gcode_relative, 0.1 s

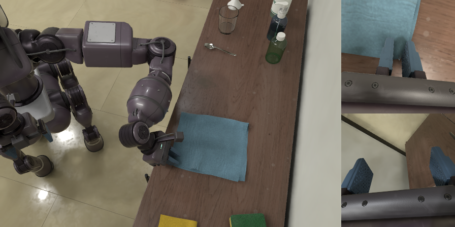R 586 74 956, 0 0 -100, 0 100 0, 94. L 775 432 823, 38 49 -79, 76 -65 -3, 17. Camera 1108 295 1691, -48 20 -85, 47 88 -5

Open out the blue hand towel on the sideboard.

T2 G91 G1 X-0.1 Y0.1 Z0.0 A-0.3 B-0.3 C0.0 S14.4
